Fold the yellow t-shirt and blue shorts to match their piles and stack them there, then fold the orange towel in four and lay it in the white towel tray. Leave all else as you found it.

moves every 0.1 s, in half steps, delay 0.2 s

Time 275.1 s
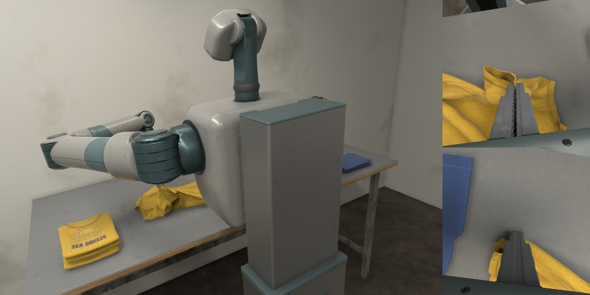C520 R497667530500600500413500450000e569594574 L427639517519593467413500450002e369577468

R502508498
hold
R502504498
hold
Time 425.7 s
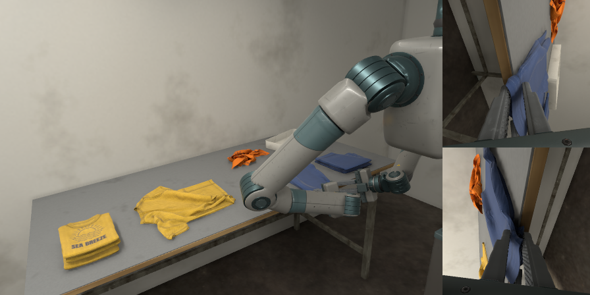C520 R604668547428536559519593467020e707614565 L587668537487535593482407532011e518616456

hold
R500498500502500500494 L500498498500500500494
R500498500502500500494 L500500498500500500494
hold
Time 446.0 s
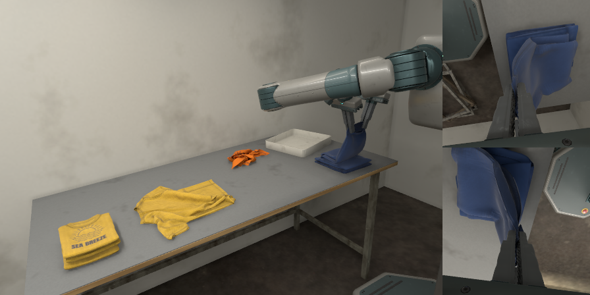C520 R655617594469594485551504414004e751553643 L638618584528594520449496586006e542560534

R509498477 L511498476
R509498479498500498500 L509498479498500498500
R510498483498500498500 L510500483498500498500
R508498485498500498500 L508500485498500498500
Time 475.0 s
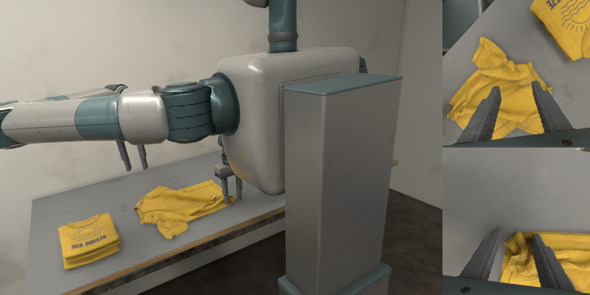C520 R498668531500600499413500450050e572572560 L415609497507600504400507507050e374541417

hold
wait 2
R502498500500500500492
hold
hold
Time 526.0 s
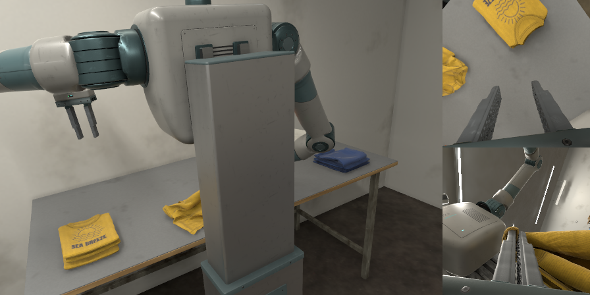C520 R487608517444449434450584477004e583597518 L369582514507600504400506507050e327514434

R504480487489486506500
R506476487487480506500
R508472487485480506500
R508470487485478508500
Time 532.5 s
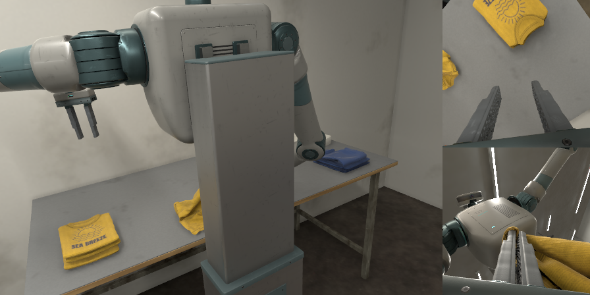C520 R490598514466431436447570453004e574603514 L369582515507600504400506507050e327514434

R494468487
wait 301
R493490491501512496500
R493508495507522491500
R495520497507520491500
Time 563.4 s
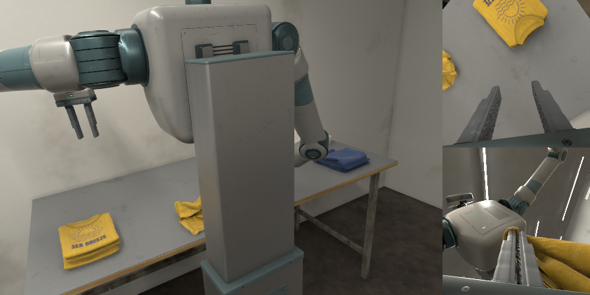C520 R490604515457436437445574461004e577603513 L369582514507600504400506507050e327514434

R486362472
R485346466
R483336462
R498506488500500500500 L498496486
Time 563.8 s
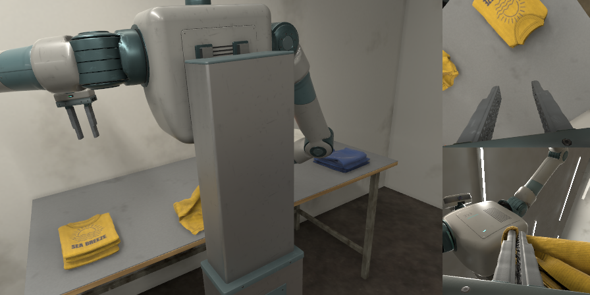C520 R488593514456438435446576464003e584599514 L369582515507600504400506507050e327514434

hold
hold
hold
hold
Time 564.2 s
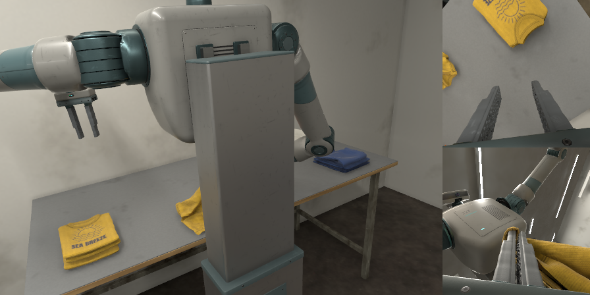C520 R489597514457440433446577466004e582600515 L369582515507600504400506507050e327514433

R492466489
R492466487
R492468485
hold
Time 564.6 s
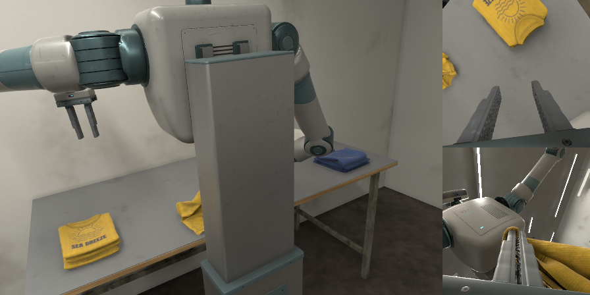C520 R489597514457440433446577466004e581600515 L369582515507600504400506507050e327514434

R494470485
R494470487
R494472487
hold
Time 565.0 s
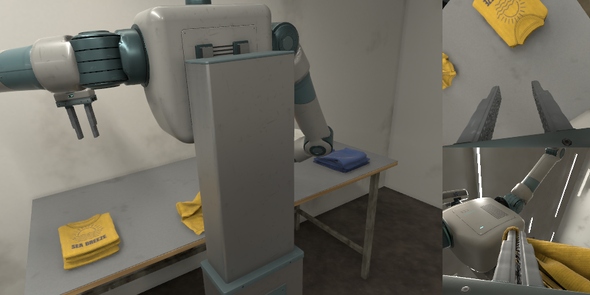C520 R489598514456440433446577466004e581600515 L369582515507600504400506507050e327514434

R492472487
hold
hold
hold
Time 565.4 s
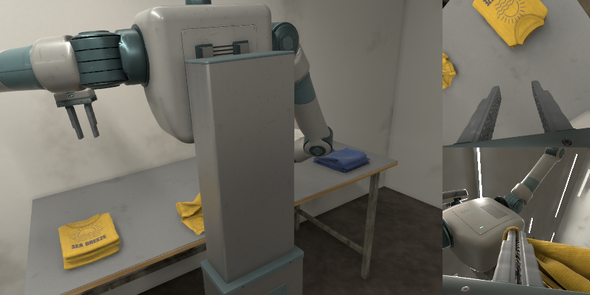C520 R489598514456440433446577466004e581600515 L369582515507600504400506507050e327514434

hold
R502480486499498496500
R512492482503496492500
R518502481506496487500
R522506481508496485500
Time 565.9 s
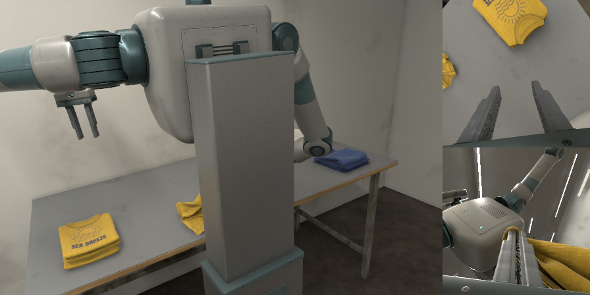C520 R490599514456441432447578466004e581600515 L369582515507600504400506507050e327514434

R522510483510496484500
R524514483512494484500
R522506481512494486500
R522506483510494486500
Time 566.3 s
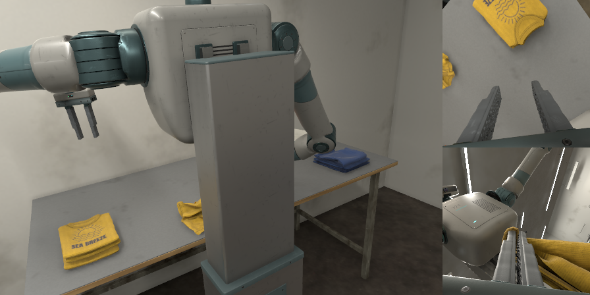C520 R494604513453449427454584471004e586596517 L369582514507600504400506507050e327514434

R518502485507496489500
hold
R505494491
hold
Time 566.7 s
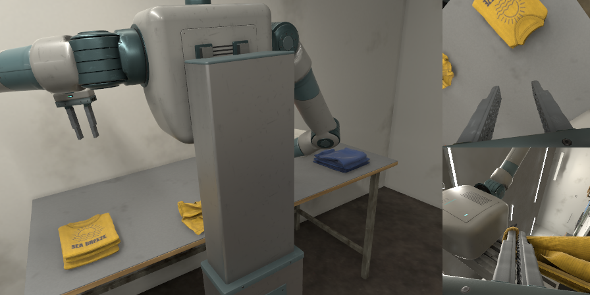C520 R497607511452457423461589475004e589594519 L369582514507600504400507507050e327514434

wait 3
L501498496
Re504506499 L501502496e501508504
R501486492 L501508496e501514504
Re510514501 L501516496e501520504
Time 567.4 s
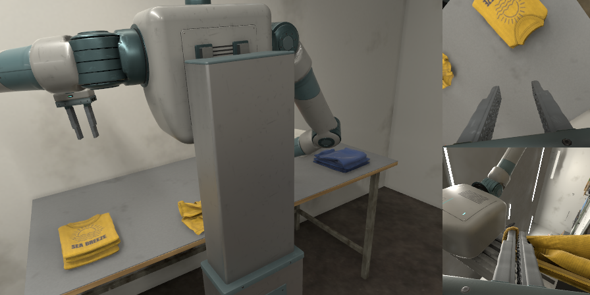C520 R497607511452458423462589475004e589594519 L369582514507600504400506507050e327514434

Re512516502 L501520496e501526504
Re514520502 L501528496e501532504
Re519522503 L499534496e501538504
Re521526505 L499538496e501542504
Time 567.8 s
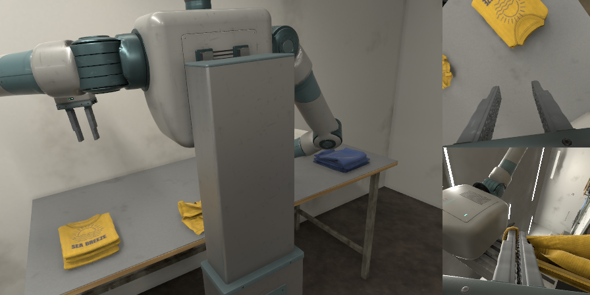C520 R497607511452458423462589476004e591597519 L369586514507600504400507507050e327518434

Re521528507 L499542496e501548504
Re521530507 L501546496e501550504
Re521530507 L501550496e501552504
Re519532507 L501552496e501554504
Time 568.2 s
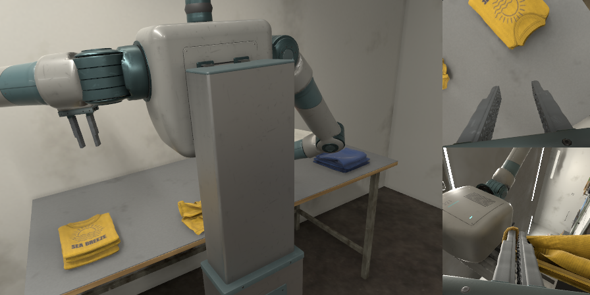C520 R497607511452458423462589476004e594601520 L369593514507600504400507507050e327526434

Re519532509 L501554496e501556504
Re519532509 L499554496e501556504
Re519532509 L500552498e501556504
Re517532510 L500550498e501554504
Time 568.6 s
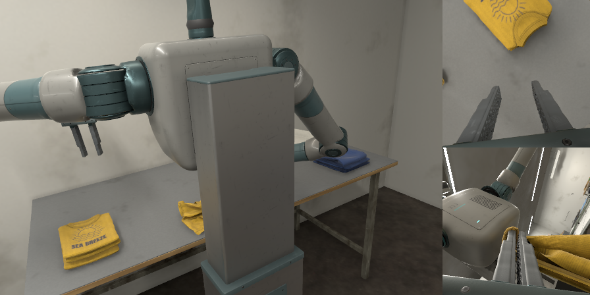C520 R497607511452458423462589476004e598607521 L369602514507600504400507507050e327535434

Re517532510 L501548496e501552504
Re516532512 L501546496e501552504
Re516532512 L501542496e501548504
R501488492e512526511 L499536496e501544504
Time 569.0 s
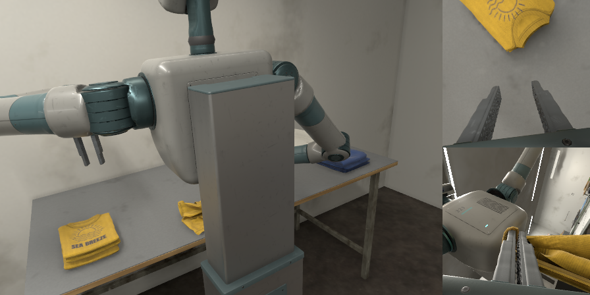C520 R497607511452458423462589476004e601612523 L369611514507600504400507507050e327544434

Re509522507 L499530496e501536504
Re505516505 L499524496e501528504
R501488494498500500500 L501518496e501522504
L501512496
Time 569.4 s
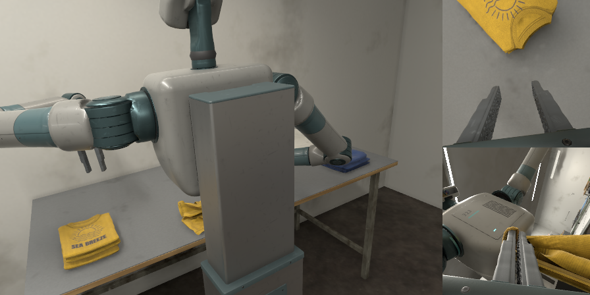C520 R497607511452458423462589476004e603616524 L369617514507600504400506507050e327550434

hold
hold
hold
hold
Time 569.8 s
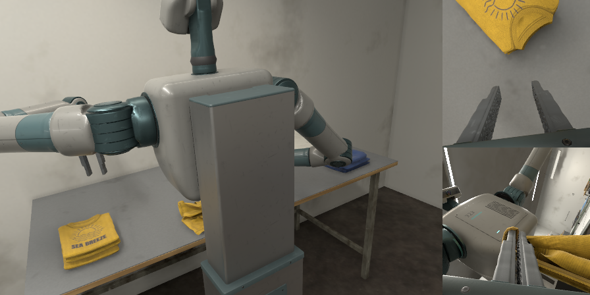C520 R497607511452458423461589476004e603617525 L369619514507600504400506507050e327552434

R499490492
R497490492 B499499500
R495490493 B499498500
R493488493 B498497500
R491488493 B497497500
R487490494 B497496500
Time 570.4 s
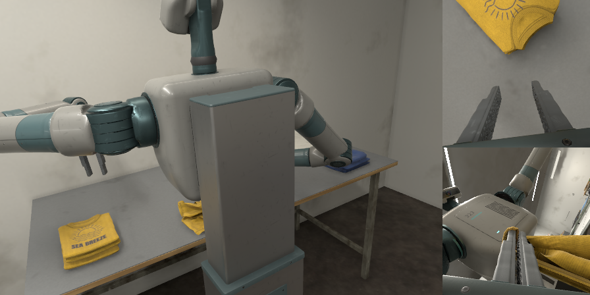C520 R497607511452458423461589476004e603618525 L369620514507600504400507507050e328552434

R485490492 B496495500
R483490494 B495494500
R481488495 B495493500
R479488495 B495492500
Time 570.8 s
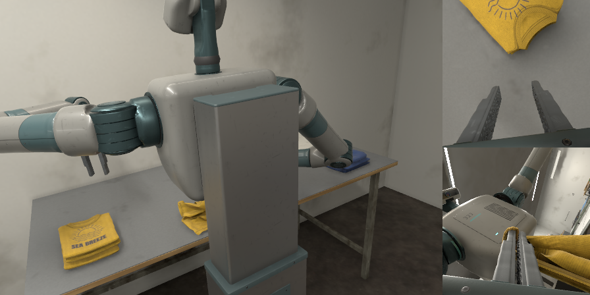C520 R497607511452458423461589476004e604619525 L372620514507600504400507507050e331552434

R475488497 B494492500
R471488498 B493491500
R469488496 B493491500
R469488496 B493490500
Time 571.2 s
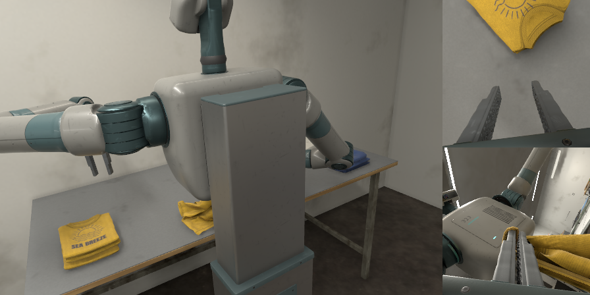C520 R498607511453458423461589476004e605621525 L376620514507600504400506507050e336552433

R467490496 B492490499
R465490497 B492489500
R463488497 B491488500
R461488497 B491488500
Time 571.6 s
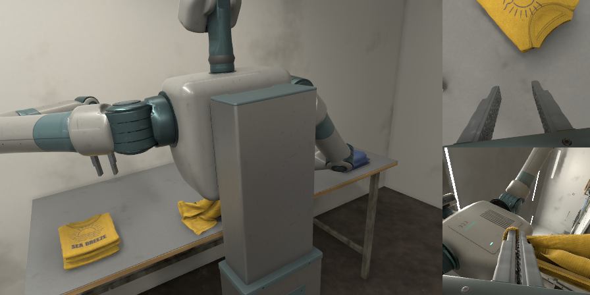C520 R498607511452458423461589476004e606624526 L382620513507600504400507507050e341552433

R461488497 B491488500
R459488498 B491487500
R457488498 B490487500
R457488498 B490487500
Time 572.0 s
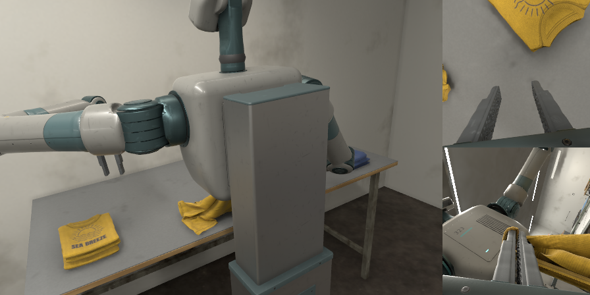C520 R498607511453458423461589476004e607627527 L388620512507600504400506507050e348552432

R457488498 B490487500
R457488498 B490486500
R457488498 B490486499
R457488498 B490487499
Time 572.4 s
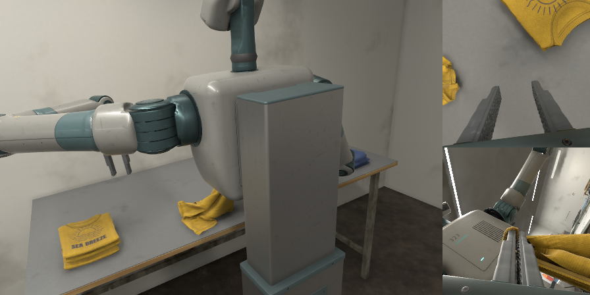C520 R498607511452458423461589476004e608629528 L395620511507600504400507507050e355552431

R455488498 B490487500
R455488498 B490486500
R455488498 B490486500
R458488500 B490487500
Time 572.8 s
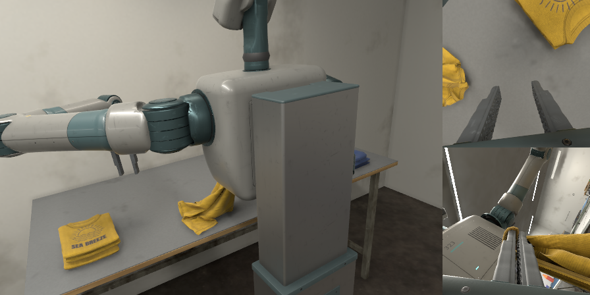C520 R498607511452458423461589476004e608632529 L403620511507600504400507507050e363552431

R459488498 B490487500
R459488498 B490488500
R459488498 B491488500
R461488497 B491488500
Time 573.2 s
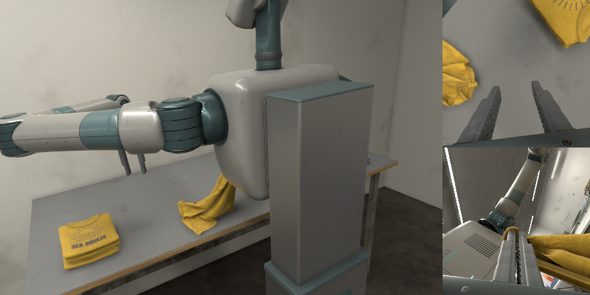C520 R498607511452458423461589476004e609633529 L410620510507600504400507507050e370552430

R464488499 B491488500
R465488499 B492489500
R467486496 B492490500
R467486496 B492490500
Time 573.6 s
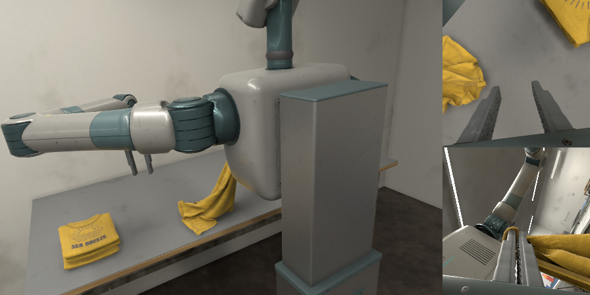C520 R498607511452458423461589476004e609634530 L417620509507600504400507507050e376552429

R467486496 B493491500
R471488496 B494491500
R473488498 B494492500
R477488497 B495493500
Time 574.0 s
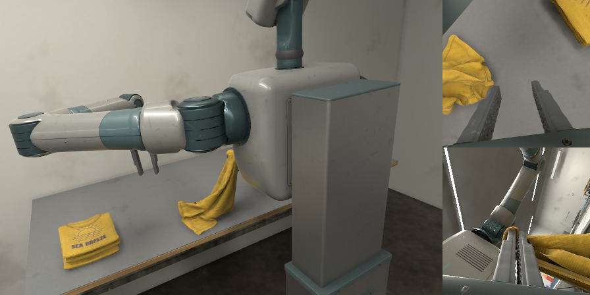C520 R498607511452458423461589476004e609635530 L422620508507600504400507507050e381552428

R479486495 B495494500
R481488495 B496494500
R483488494 B496495500
R487488496 B497496500
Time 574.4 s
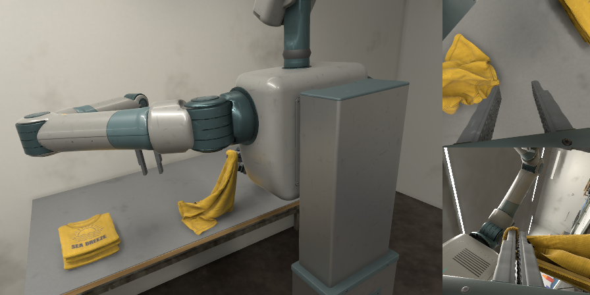C520 R498607511452458423461589476004e609635531 L426620508507600504400507507050e385552428

R489486495 B497497500
R491486493 B498497500
hold
hold
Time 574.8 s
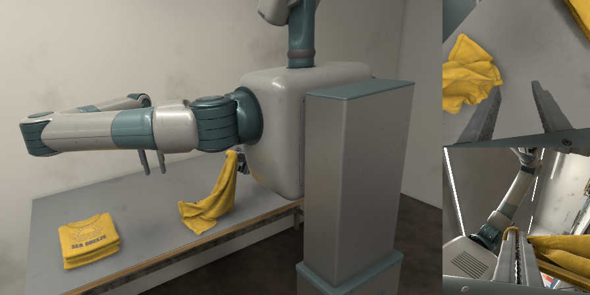C520 R497607511452458423461589476004e609635531 L428620508507600504400507507050e387552428

hold
hold
hold
hold
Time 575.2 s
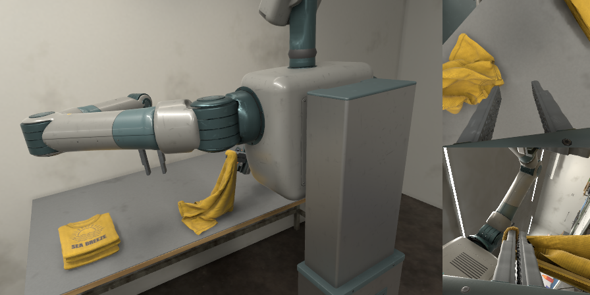C520 R497607511452458423462589476004e608635531 L428620508507600504400507507050e387552428

R517510473508490497500
R532530451515480494500
R541540432519480491500
R546542423519488491500
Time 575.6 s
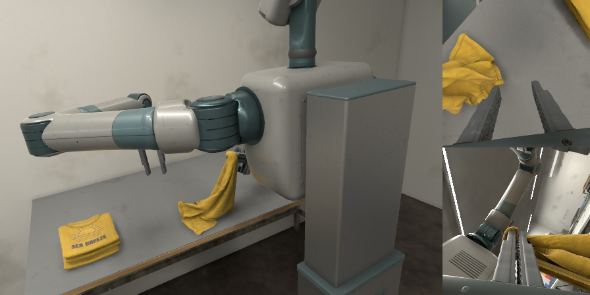C520 R499610509455462419463590478004e609634532 L428620508507600504400507507050e387552428

R548544423517494492500
R552546424517498490500
R555548430517498490500
R558554436517500490500
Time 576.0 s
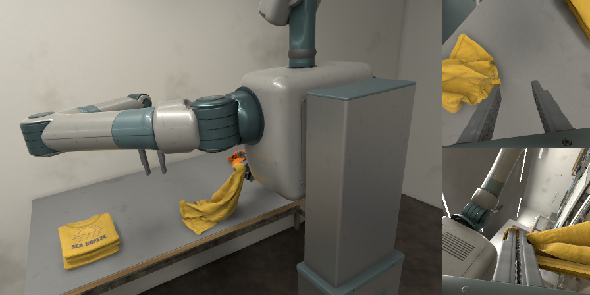C520 R506618497458473414469594486004e616634531 L428620508507600504400507507050e387552428

R561558441517500490500
R565564445517498490500
R568568452519498489500
R569572458519498489500
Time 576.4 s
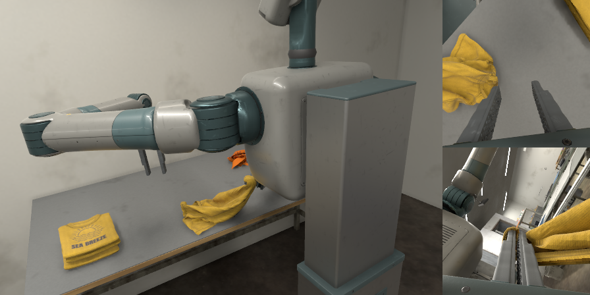C520 R515628489456485411473596496004e627632528 L428620508507600504400507507050e387552428

R570574466516498488500
R567572473514498488500
R552552481511498490500
R534528483
